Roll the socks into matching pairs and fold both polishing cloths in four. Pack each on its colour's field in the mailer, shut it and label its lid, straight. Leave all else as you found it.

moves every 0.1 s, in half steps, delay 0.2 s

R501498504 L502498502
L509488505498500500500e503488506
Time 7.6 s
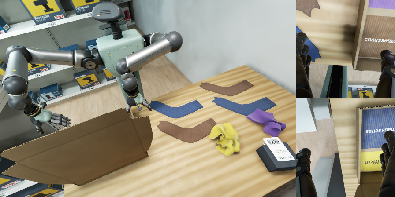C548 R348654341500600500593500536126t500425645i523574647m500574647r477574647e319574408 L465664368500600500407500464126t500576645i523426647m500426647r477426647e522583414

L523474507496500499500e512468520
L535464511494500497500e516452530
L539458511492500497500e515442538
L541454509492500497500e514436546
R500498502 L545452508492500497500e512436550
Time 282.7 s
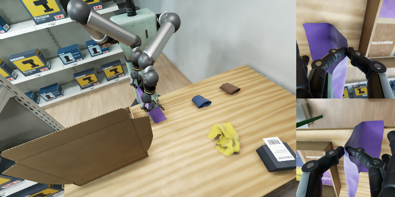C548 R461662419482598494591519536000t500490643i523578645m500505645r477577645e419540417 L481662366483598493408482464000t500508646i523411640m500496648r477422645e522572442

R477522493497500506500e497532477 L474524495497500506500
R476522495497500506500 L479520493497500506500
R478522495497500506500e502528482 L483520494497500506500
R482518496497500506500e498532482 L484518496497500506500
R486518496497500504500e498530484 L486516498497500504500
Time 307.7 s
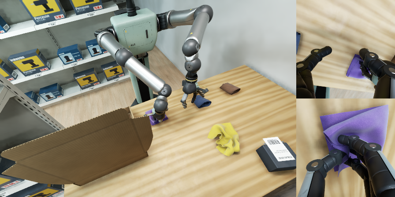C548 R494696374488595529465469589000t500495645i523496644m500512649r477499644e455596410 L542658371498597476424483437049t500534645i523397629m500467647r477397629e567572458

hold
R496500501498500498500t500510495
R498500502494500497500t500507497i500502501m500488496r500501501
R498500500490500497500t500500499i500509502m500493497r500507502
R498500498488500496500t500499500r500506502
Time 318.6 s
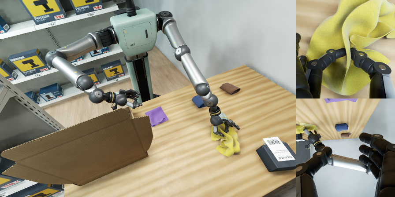C548 R467648375576558529464500593049t500466645i523532647m500533647r477533647e359589413 L592698340537580452412514454000t500513644i523420644m500495643r477421645e541619445

Lr500502501
Li500502500
L501496510
L500482512r500501500e530470500
L496464512e556440503
L495446509500502502500e558432508
L492448513
R499498504 L490446513501502504500
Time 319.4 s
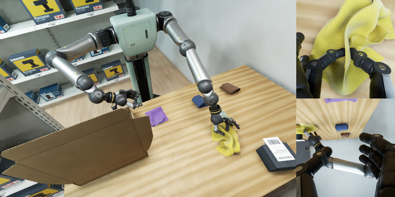C548 R468648375576558529464500593049t500466645i523532647m500533647r477533647e359589413 L591692341537580452412514455000t500513643i523423645m500495643r477423645e552608446

L489448511
L491448509502502502500
L491446511501502504500
L488442513501498506500
L484440514503496506500
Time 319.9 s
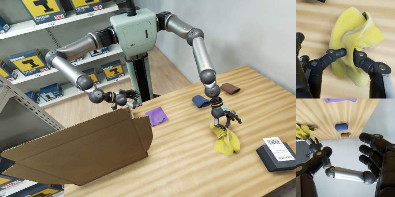C548 R467648375576558529464500593049t500466645i523532647m500533647r477533647e359589413 L589678343534581452411512456000t500513643i523423645m500495643r477423645e560595449

L480438514505496505500
L480436516505494505500
L475436519505494507500
L475436521507494507500
L471436520507494507500
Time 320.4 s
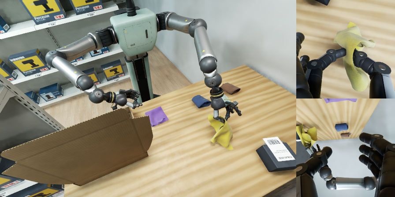C548 R467648375576558529464500593049t500466645i523532647m500533647r477533647e359589413 L583662346532585457412509453000t500513643i523423645m500495643r477423645e561583451

L469438522505494507500
L464438526505494507500
L462438529505494507500
L464442530507494507500
L466446528507494507500
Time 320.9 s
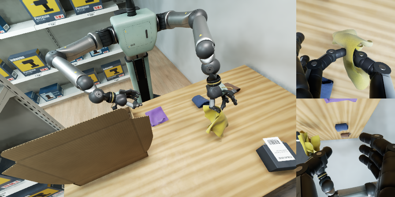C548 R467648375576558529464500593049t500466645i523532647m500533647r477533647e359589413 L575646351529588462414506449000t500513643i523423645m500495643r477423645e559574452

L464450528505492507500
L462450531505490509500
L459450533507488509500e469462504
L457452537507488509500e465452506
L453454538505488507500e468452510
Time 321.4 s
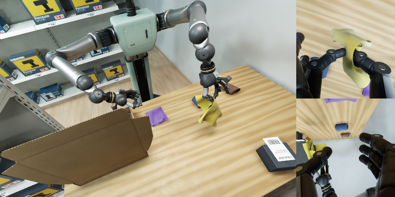C548 R467648375576558529464500593049t500466645i523532647m500533647r477533647e359589413 L565632358525592469418503442000t500512643i523423645m500495643r477423645e557565454

L452458540505488507500e470454512
L452464542507488509500e470458512
L454464542507488509500e470458514
L454468542505488507500e472462514
L454472542505488507500e476466515
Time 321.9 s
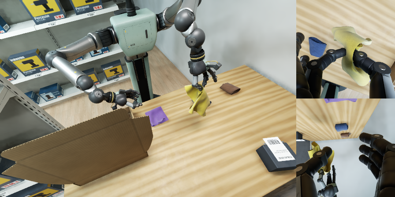C548 R467648376576558529464500593049t500466645i523532647m500533647r477533647e359589413 L550621369521595478426501433000t500512643i523423645m500495643r477423645e549548459

L456478543505488507500e478472513
L460482541505490507500e480474514
L462486541507490507500e482478514
L463488539505488509500e487482510
L463490539505488509500e488484513
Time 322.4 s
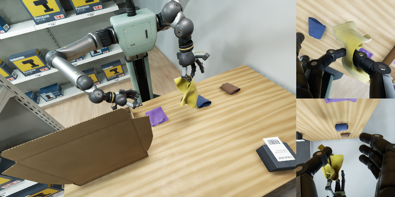C548 R467648376576558529464500593049t500466645i523532647m500533647r477533647e359589413 L540615379518597483433500426000t500512643i523423645m500495643r477423645e545541464

L465490540505490507500e488482513
L467492540505490505500e493486509
L469492538505492505500e497492508
L471496537505492507500e495492509
L474498531503492506500e491488511
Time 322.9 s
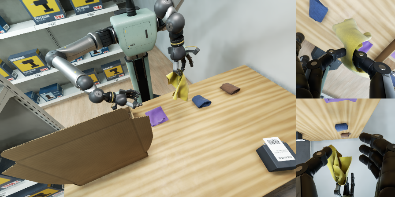C548 R467648376576558529464500593049t500466645i523532647m500533647r477533647e359589413 L529613389514598490441500419000t500512643i523423645m500495643r477423645e543535469

L486498518
L495498509
hold
hold
hold
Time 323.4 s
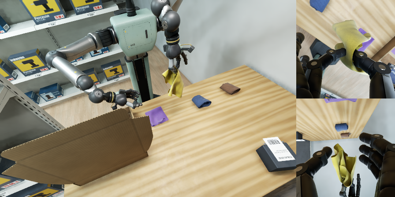C548 R467648376576558529464500593049t500466645i523532647m500533647r477533647e359589413 L525613394512599492444500417000t500512643i523423645m500495643r477423645e543532472

hold
hold
L503498504
hold
hold
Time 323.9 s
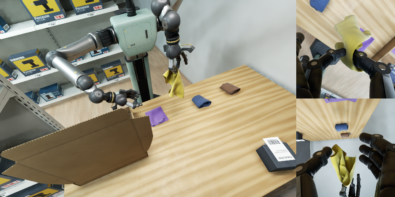C548 R467648376576558529464500593049t500466645i523532647m500533647r477533647e359589413 L525613394511599492444500417000t500512643i523423645m500495643r477423645e543532472

hold
Ri500501500r500501500
Rt500493502i500513502m500507502r500513502
Rt500479504i500535501m500521503r500531502
Rt500469503i500554492m500532502r500558489
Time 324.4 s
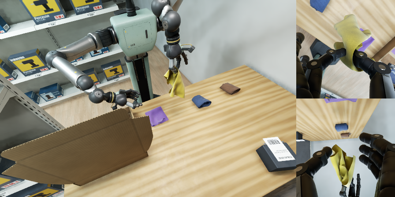C548 R467648376576558529464500593051t500465645i523535647m500534647r477535647e359589413 L525613394511599492444500417000t500512643i523423645m500495643r477423645e543532472

Rt500465498i500554483m500533498r500556482
Rt500476497i500537483m500524497r500535485
Rt500486497i500519488r500518488
Rt500491497i500510493r500508493
Rt500495498r500506495
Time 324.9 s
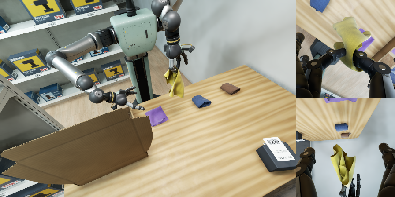C548 R467648376576558529464500593126t500429647i523598633m500573647r477597634e359589413 L525613394511599492444500417000t500512643i523423645m500495643r477423645e543532472

Rt500497499
hold
hold
hold
hold
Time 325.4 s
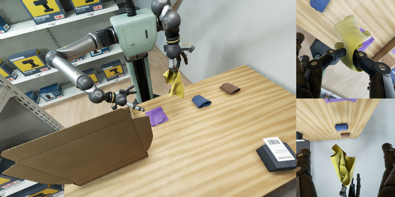C548 R467648375576558529464500593126t500424645i523603629m500574647r477603629e359589413 L525613394511599492444500417000t500512643i523423645m500495643r477423645e543532472

hold
hold
hold
hold
hold
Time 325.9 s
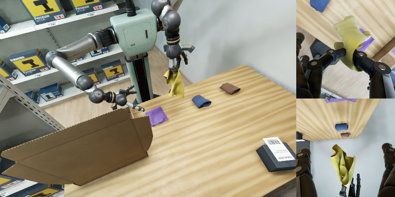C548 R467648376576558529464500593126t500424645i523603629m500574647r477603629e359589413 L525613394511599492444500417000t500512643i523423645m500495643r477423645e543532472

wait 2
R506498503502500498500t500501500m500498500 L501498504500508500500
R510500503503500494500t500505502i500498502m500493502r500498502 L501498506500516500500
R514500504503500492500t500502500i500499500m500499500r500500501 L501496506500522500500
R514498504503500492500t500504499m500497499 L501496506500524500500
R515500506503500490500t500503499m500498499 L501496506500524500500
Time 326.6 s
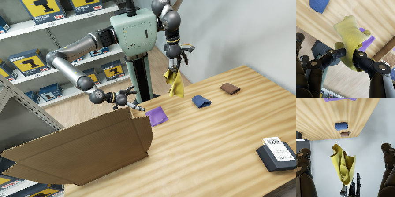C548 R468649376577556530464499593126t500425645i523603629m500572647r477603629e359590412 L525613394511599492440500420000t500512643i523423645m500495643r477423645e544532473

R516502504501500490500t500504499m500496499 L501496506500526500500
R516502504503500490500t500504500i500504496m500496500 L499496506500528500500
R518500504503500490500t500505500m500495500 L499496506500528500500
R517502506504500488500t500506500m500496500 L501496506500528500500
R519502507504500488500m500495500 L503496506500528502500
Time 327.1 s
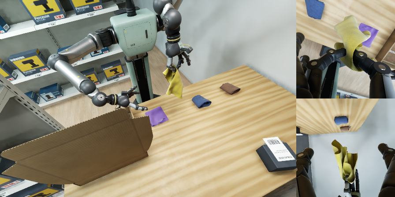C548 R473649376582547532464500593117t500432645i523598633m500566647r477601631e360595411 L525612395509599489420500439000t500512643i523423645m500495643r477423645e545530476

R520502505504500488500t500506500 L501494506500530502500
R520502505506500489500t500508500m500495500 L501494504498532500500
R519504507506500489500t500509500m500493500 L501494506498530500500
R519502507504500488500t500508500m500490500 L501494506500530500500
R520502505504502488500t500507500m500489500 L501496506500532500500
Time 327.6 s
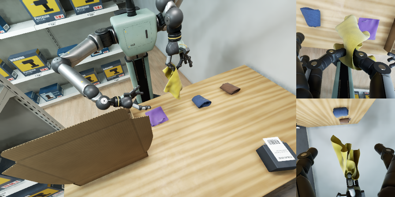C548 R477650377586538534463500593103t500439645i523598633m500560647r477601631e362599411 L525611396505599487408500461000t500512643i523423645m500495643r477423645e547529478

R520502505506502487500t500506500m500490500 L499496508500532500500
R522500505506500487500t500506500m500496500 L499496508500530500500
R522500505504500488500t500506500m500496500 L501494506500530500500e511506495
R522502505504500488500t500507500m500496500 L501494504500532500500
R520504505504500488500t500508500m500494500 L501496504500530502500
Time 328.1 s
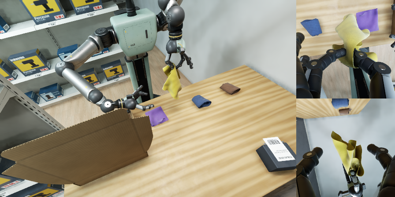C548 R483651377590526535464499593081t500449645i523598633m500547647r477601631e364605410 L524610396502599486401500490000t500512643i523423645m500495643r477423645e549528481

R519504507504500488500t500508500m500492500 L501496506500530500500
R519502507504500488500t500508500m500495500 L501494508500530500500
R517502506506500489500t500507500m500495500 L499494508500530500500
R517502506505502491500t500508500m500494500 L499496506500528500500
R517502506503502490500 L501496504500526500500
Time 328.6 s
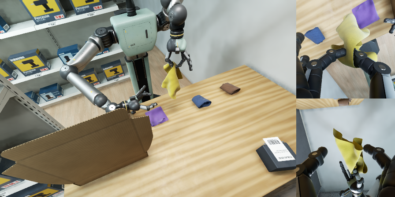C548 R488651378592515536463500593064t500458646i523598633m500540647r477601631e367612409 L524609397498599486402500519000t500512643i523423645m500495643r477423645e551528482

R515502506503500490500t500506499m500494499 L501496506500526500500
R516502504503500490500t500506499m500495499 L499496506500524500500
R516502504503500492500t500506500m500495500 L499496506500524502500
R513500506503500492500t500505500m500495500 L499494506500522502500
R511500506503500492500t500505500m500496500 L501496506500518500500
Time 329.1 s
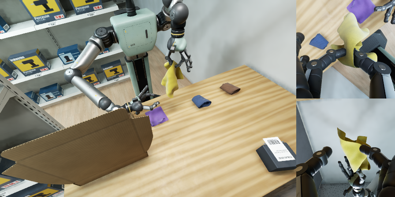C548 R492652379593505536464500593048t500467645i523598633m500532646r477601631e370618409 L524609398494599488410500543000t500512643i523423645m500495643r477423645e550527483

Rt500505500m500495500 L501498504500512500500
R504498503t500501500m500499500
Rt500504499i500504497m500494499r500501499
Rt500501500i500505496m500499500
Rt500502500m500498500
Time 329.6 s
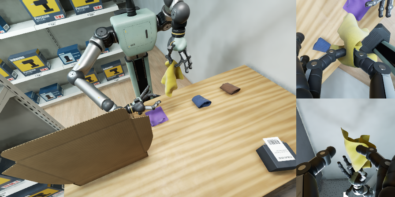C548 R495653379593500537463500593036t500473645i523598633m500526646r477601631e372621409 L523608398492599489417500556000t500512643i523423645m500495643r477423645e550526484

Rt500506499i500500499m500493499r500500499
Rt500501500i500501499m500500501r500502498
Rt500499500i500502498r500504497
Rm500503501r500504496
hold
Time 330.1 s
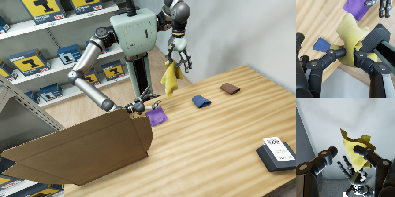C548 R495653379593500536464500593028t500477644i523599632m500522646r477599633e372621409 L523608398492599489417500555000t500512643i523423645m500495643r477423645e550526484

hold
Ri500503497
hold
hold
hold
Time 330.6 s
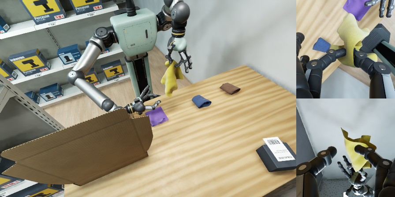C548 R495653379593500536464500593032t500475645i523600631m500524647r477602629e372621409 L523608398492599489417500555000t500512643i523423645m500495643r477423645e550526484

hold
hold
hold
hold
hold
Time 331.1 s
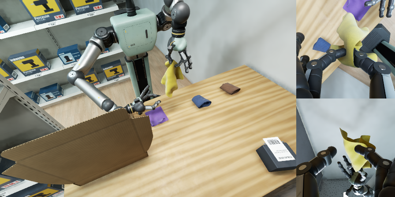C548 R495653379593500536464500593032t500474645i523600631m500524647r477603629e372621409 L523608398492599489417500555000t500512643i523423645m500495643r477423645e550526484

hold
R511500506
R523502507
R531502508
R533500508e526500489
R535500513
R535498513
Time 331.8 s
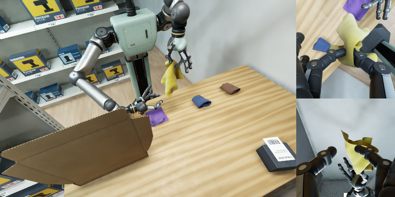C548 R499653380593500537463500593032t500474645i523600631m500524647r477603629e375622408 L523608398492599489417500555000t500512643i523423645m500495643r477423645e550526484

R534498515
R534498515
R532498514
R530498514
R528500514
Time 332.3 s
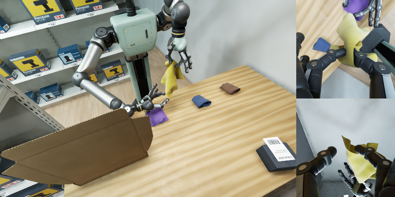C548 R509653383593500537463500593032t500474645i523600631m500524647r477603629e382623405 L523608398492599489417500555000t500512643i523423645m500495643r477423645e550526484

R523500511
R513498508
hold
hold
hold
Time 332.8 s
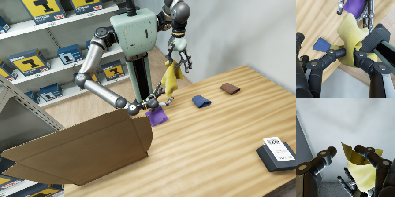C548 R515653385593500537463500593032t500474645i523600631m500524647r477603629e385624405 L523608398492599489417500555000t500512643i523423645m500495643r477423645e550526484

hold
hold
R500500500
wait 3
Rt500501500i500502498m500497499
Rm500498499
Rt500504499i500501499m500493498r500498502
Rt500501500i500503497m500499500r500500501
hold
